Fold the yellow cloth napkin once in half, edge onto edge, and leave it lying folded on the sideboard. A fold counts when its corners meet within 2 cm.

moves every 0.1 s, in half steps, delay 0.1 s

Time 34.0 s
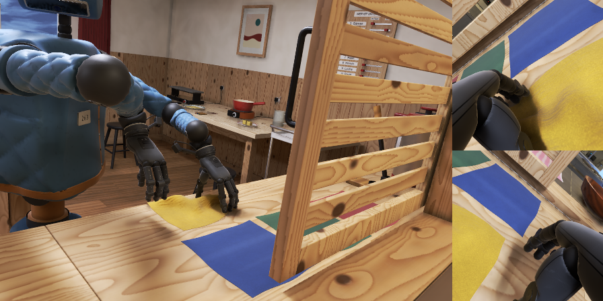C515 R462588464500600500567500426078t517499624i528594625m506594625r483594621e447516410 L503606497501600499421501562096t517509622i529395624m506394625r482393621e456559586

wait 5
Lm500501500
hold
hold
hold
hold
Lm500500501
hold
hold
hold
hold
Lm500500499
hold
hold
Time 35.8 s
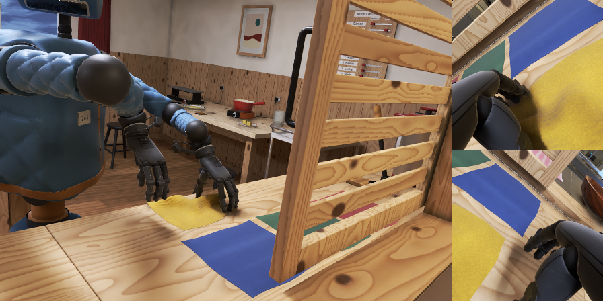C515 R462588464500600500567500426078t517499624i528594625m506594625r483594621e447516410 L503606497501600499421502561096t517509622i529395624m506394625r482393621e456559587

Lm500499500
hold
hold
hold
Lm500499501
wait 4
R500500502 L496500502
R508504501 L496486502
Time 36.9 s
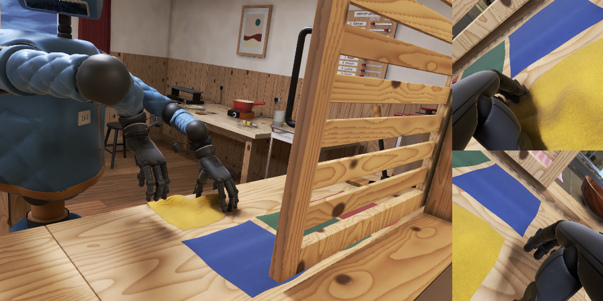C515 R462588464500600500567500426078t517499624i528594625m506594625r483594621e447516410 L503606497501600499421501561096t518509622i529395624m506393625r482393621e456559587

R519512504 L500470502e510478499
R529518511 L511454505500510500500t500503500
R538522516 L520452512500520500500t499504500m500501499
R541522519 L526462515500522500500t499504500
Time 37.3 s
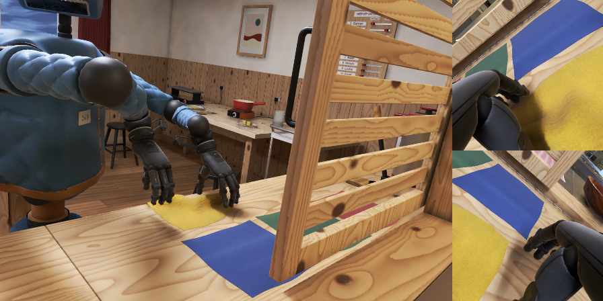C515 R466590465500600500567500426078t517499624i528594625m506594625r483594621e448518411 L504601498501600500423501564096t518509622i529395624m506392625r482393621e458555587

R537520520 L524472513500520500500
R522510514 L513482507500512500500
L502492502500504500500
hold
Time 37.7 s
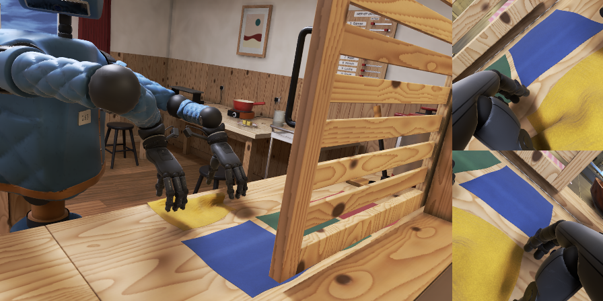C515 R474595469500600500567500426078t517499624i528594625m506594625r483594621e450520415 L509595500500600500432500574096t517513622i529395624m506393624r482393621e460550589

R498498500
hold
L498498502
hold
R498498500 L498498504
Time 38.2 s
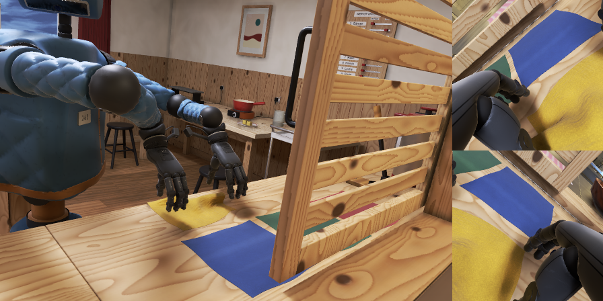C515 R474595469500600500567500426078t517499624i528594625m506594625r483594621e450520415 L509595500500600500433500574096t517513622i529395624m506393624r482393621e460550589

hold
hold
hold
R507500525500494500500t500506500i500496500m500495500r501494500e513496523 L514490513t500495502i499506501m500507501r501506500
R516502550500490500500t500511500i499490500m500489500r501489500 L531482523t500489502i499511501m500512501r501511500
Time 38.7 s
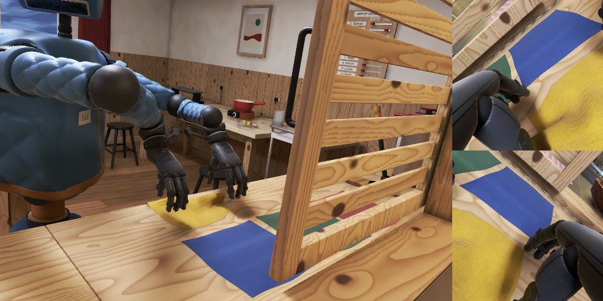C515 R475595469500600500567500426078t517500624i528594625m506594625r483594621e451520417 L509595500500600500433500574096t517513622i529396624m506394624r482393621e460550590

R522502566500486500500t500511500i499490500m500489500r501490500 L542478533i499510500m500512500r501511500
R522502572500484500500t500504500i500497500m500495500 L544474535t500490500i499507498m500511499r501511500
R523504574500484498500t500503500i500497500m500498500 L540478530t500489500i499507499m500512500r501511500
R522504572500484498500t500507500i500496500m500497500r500499500e517506562 L531482523t500489500i499510500m500511500r501511500
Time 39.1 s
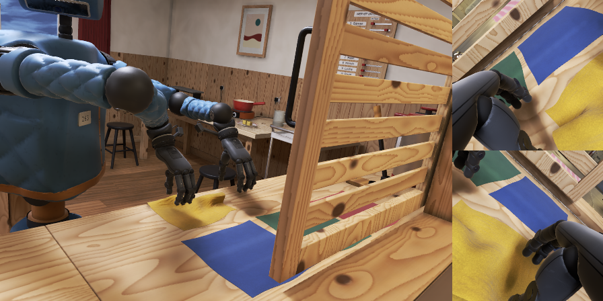C515 R480596483500600500575500434058t517510624i527585625m506583625r484583621e456522429 L519590507500600500433500574073t517499624i528410625m506409624r483408621e461547591

R521502560500486498500t500501500i500499500m500499500e514498553 L516488512t500496500i499506500m500505500r500504500
R515500547500490498500t500504500i500498500m500498500 Lt500497500i500504500m500503500r500504500
R507500525500494500500t500498500i500500499m500501500 Lt500497500
hold
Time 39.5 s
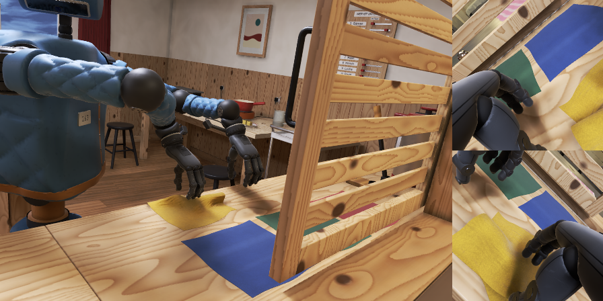C515 R484597495501600499581499441051t517514624i527582625m506581625r484582621e459522438 L522589509500600500433500574058t517492624i527417625m506417625r484416621e461546591

Li500502500m500501500
Lt500491500i500506500m500503500
Lt500498500i500501500m500501500
Ri500500501 Lt500501500i500498500m500499500
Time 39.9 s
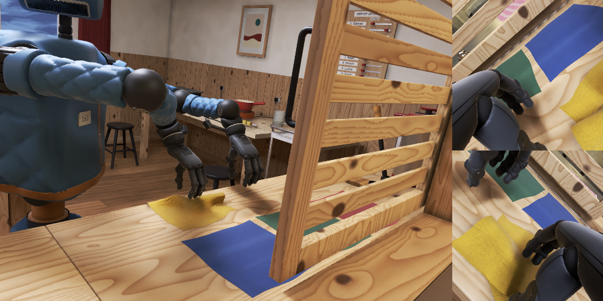C515 R484597496500600499581499442053t517512624i527582624m506582625r484582621e459522438 L522589509500600500433500574051t517488624i527420625m506419625r484417621e461546591

hold
L496498498
hold
hold
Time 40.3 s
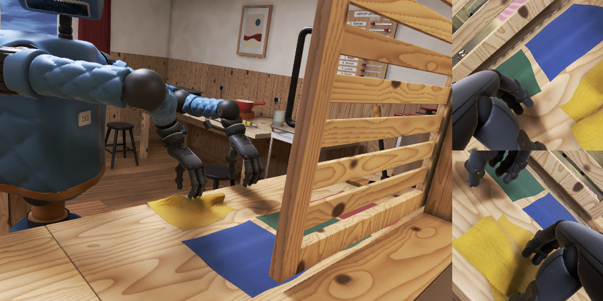C515 R485597496500600499581499442054t517512624i527582625m506582625r484582621e459522438 L522589509500600500433500574053t517488624i527418625m506418625r484417621e461546591

R498498500
L498496500
R496510498
R491530493500500498500
R491538493
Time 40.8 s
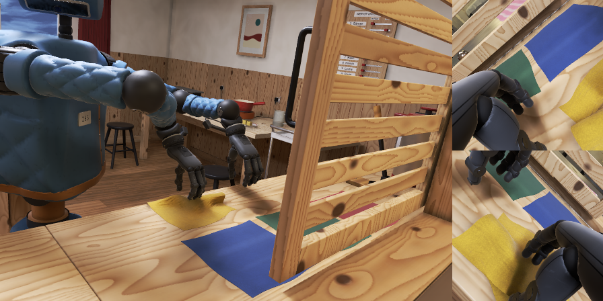C515 R484601495501600499581499442054t517512624i527582625m506582625r484582621e459524438 L522589509500600500433500574053t517488624i527418625m506418625r484417621e461546591

R495532495500500498500
R500520498
R498512500
R498506500
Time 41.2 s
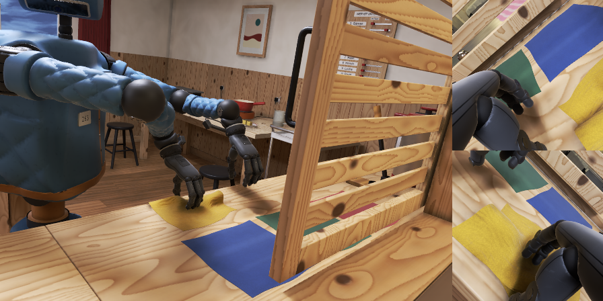C515 R484606495502600499581498442054t516512624i527582625m506582625r484582621e459527438 L522589509500600500433500574053t517488624i527418625m506418625r484417621e461546591

hold
R498506498
hold
Rt501500500
R498506498498500498500t501494500i501505500m500506500r500505500
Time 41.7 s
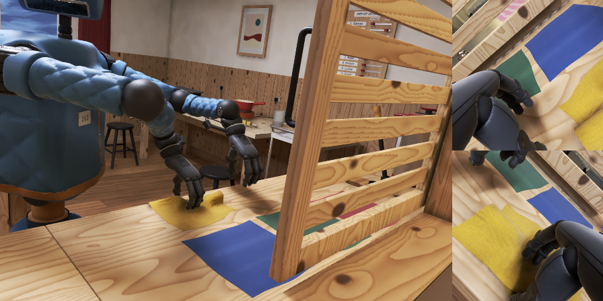C515 R484606494501600500581499442054t516511623i527582625m506582625r484582621e458527438 L522589509500600500433500574053t517488624i527418625m506418625r484417621e461546591

R502506496t502486500i501511500m500514500r499511500
R503508494t502479499i501515500m500520499r499514500
R503508494t502473496i502516499m500517499r499516500
R502508496t502476493i501513498m500514499r499514500
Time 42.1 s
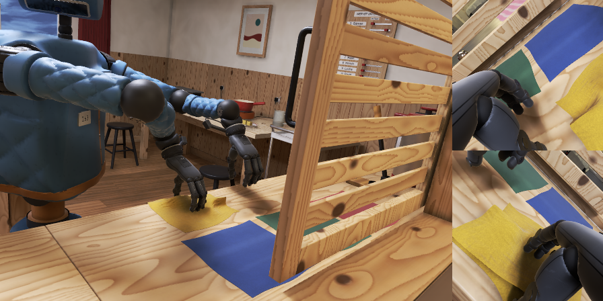C515 R485606493502600499581498442092t518491623i528599625m506600624r483598621e458527437 L522589509500600500433500574053t517488624i527418625m506418625r484417621e461546591

R504506496t501484493m500511500
Rt500496498m500508500
R502502496t499507504
R500502498t499509505m500502501
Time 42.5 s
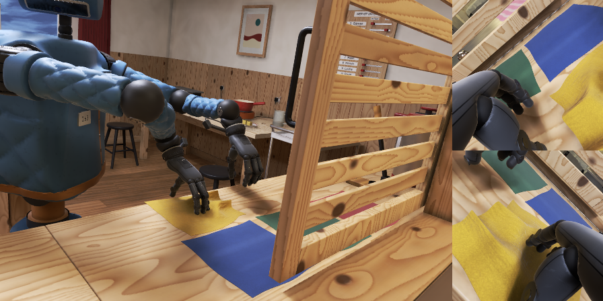C515 R486607493503600498581497442096t518480619i529606623m506611623r482607621e458528437 L522589509500600500433500574053t517488624i527418625m506418625r484417621e461546591

Rt499507503m500500501
Rt499507503m500498501
Rt499507503m500497501
Rt499507503m500496501
Rt500507502m500495501
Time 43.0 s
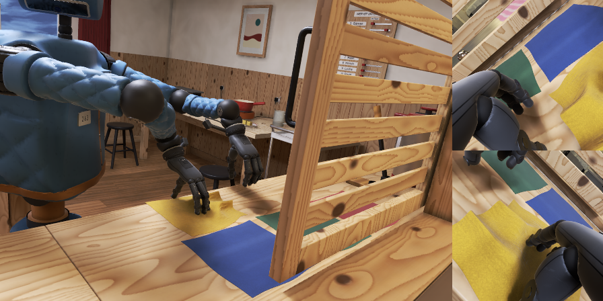C515 R486606493502600499581498441096t517484621i529606623m506612624r482607621e458528437 L522589509500600500433500574053t517488624i527418625m506418625r484417621e461546591

Rt500507502m500494501
R496496498t500507502m500494501e500492502
R496480498500500502500t500507503m500494501
R496464496500502502500
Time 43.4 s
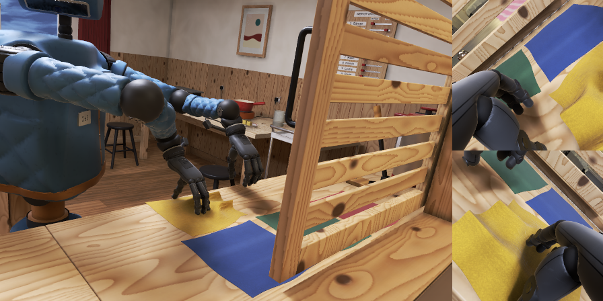C515 R486606493502600499581498441096t517489622i529606623m506607625r482607621e458526437 L522589509500600500433500574053t517488624i527418625m506418625r484417621e461546590

R495452491502506502500t500498500m500501500
R495458491502506500500t500495499
R495478495t500495499
hold
